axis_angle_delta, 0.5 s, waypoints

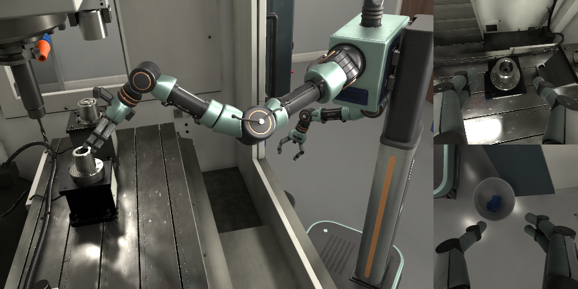R 412 -211 573, 31 22 -92, 91 22 36, 66, tips 0 -42 146, 12 40 147, -12 40 147. L 568 762 1147, 58 40 -71, 57 -82 0, 96, tips 0 57 146, 12 -56 147, -12 -55 147. Camera -271 1345 1693, 50 -69 -53, -83 -56 -5

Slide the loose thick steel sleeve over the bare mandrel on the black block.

right position: 0.0 0.0 0.0; gripper: 6.6; thumb: 0.0 0.0 0.0; index: 0.0 0.0 0.0; middle: 0.0 0.0 0.0
left position: -0.7 -0.6 1.2; rotation: -0.57 0.82 0.00 2.3; gripper: 10.2; thumb: 0.0 0.3 0.0; index: 0.0 -0.3 0.0; middle: 0.0 -0.3 0.0
